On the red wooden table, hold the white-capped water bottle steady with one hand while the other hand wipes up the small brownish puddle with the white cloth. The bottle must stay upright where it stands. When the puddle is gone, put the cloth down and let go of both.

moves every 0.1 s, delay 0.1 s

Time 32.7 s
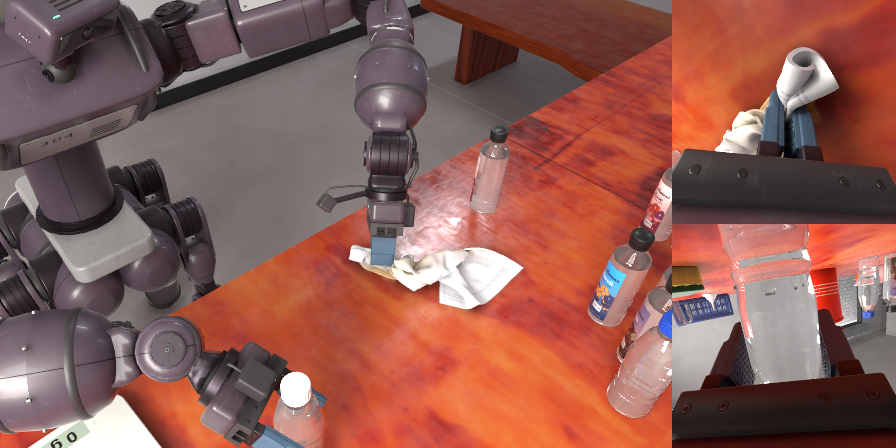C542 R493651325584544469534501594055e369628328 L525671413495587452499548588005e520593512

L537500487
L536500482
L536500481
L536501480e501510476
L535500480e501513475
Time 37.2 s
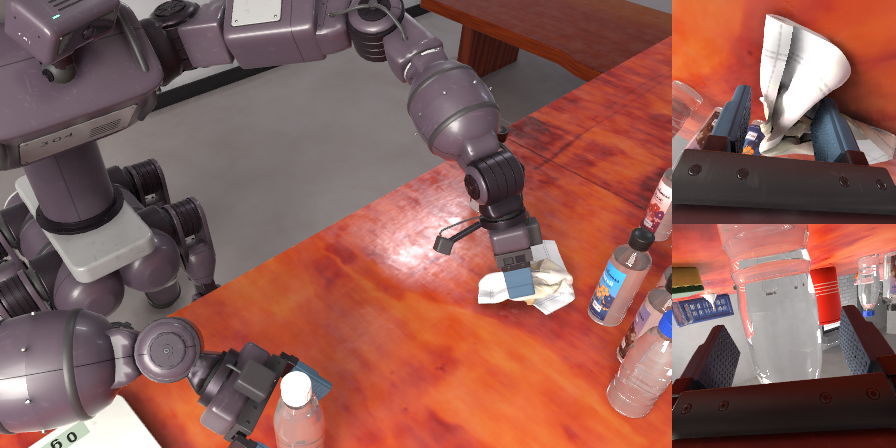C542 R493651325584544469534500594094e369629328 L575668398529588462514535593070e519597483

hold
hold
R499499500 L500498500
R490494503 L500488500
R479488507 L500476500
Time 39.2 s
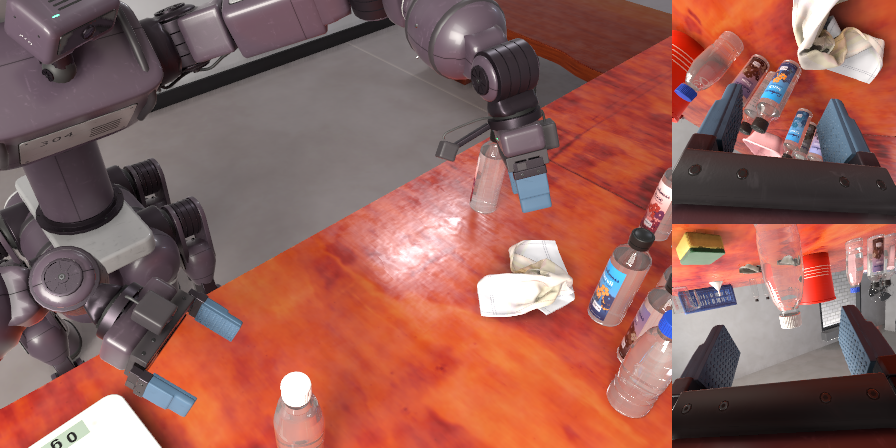C542 R467634334584544469534500594094e346617323 L571626401529588462514535593070e518584494

hold
hold
hold
hold
hold
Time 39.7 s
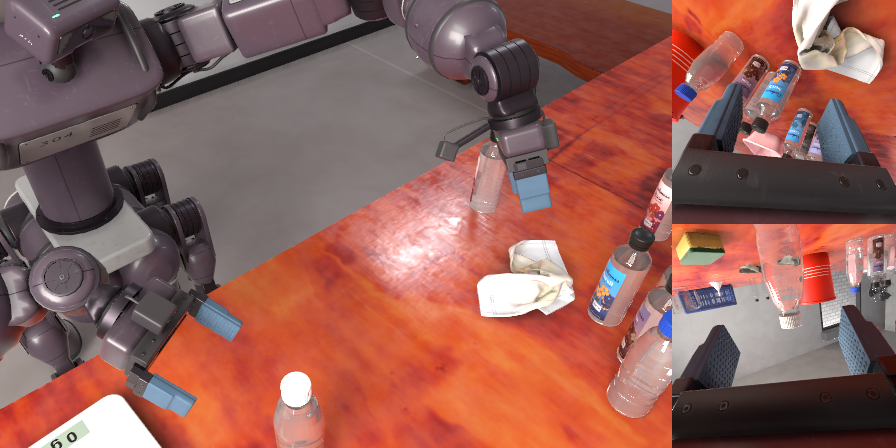C542 R467634334584544469534500594094e346617323 L571626401529588462514535593070e518584494

hold
hold
hold
hold
hold
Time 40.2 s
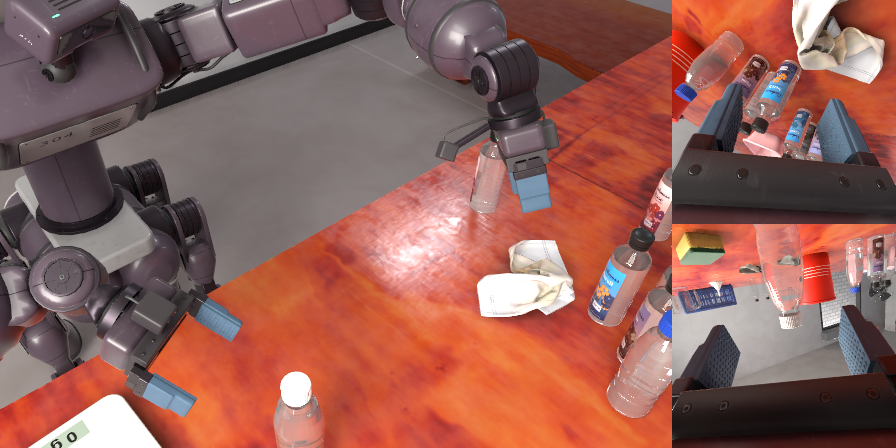C542 R467634334584544469534500594094e346617323 L571626401529588462514535593070e518584494

done
